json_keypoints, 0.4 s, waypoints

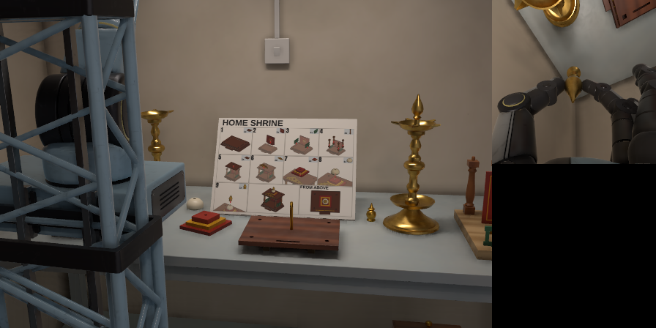R 791 387 362, 0 0 -100, -89 45 0, 24, tips 0 -26 175, 30 95 176, 0 21 178, -30 102 174. Camera -702 -481 521, 93 26 -25, 26 -96 -2
{"arm": {"points": [790.1, 386.5, 482.0, 810.1, 377.0, 362.0, 771.1, 396.5, 361.9], "thumb": [0.0, -25.6, 175.2], "index": [30.3, 94.9, 176.0], "middle": [0.0, 21.2, 177.5], "ring": [-30.3, 101.8, 174.1]}}

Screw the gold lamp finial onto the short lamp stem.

{"arm": {"points": [786.2, 301.8, 502.2, 800.4, 301.8, 382.1, 771.5, 301.0, 382.2], "thumb": [0.0, -11.8, 170.4], "index": [30.3, 95.7, 175.9], "middle": [0.0, -1.2, 168.8], "ring": [-30.3, 108.5, 169.2]}}
